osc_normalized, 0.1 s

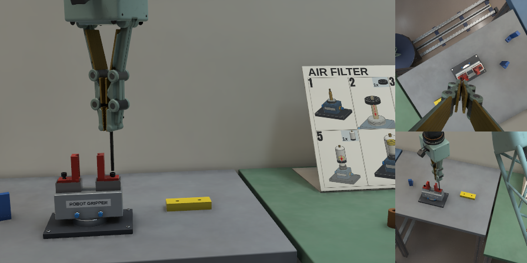R 622 -576 197, 0 0 -100, 78 -63 0, 4. Camera 597 257 336, -15 -97 -20, -99 15 0

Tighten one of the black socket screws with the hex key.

[-0.001, 0.003, 0.001, -0.001, -0.002, 0.251, 1.00]
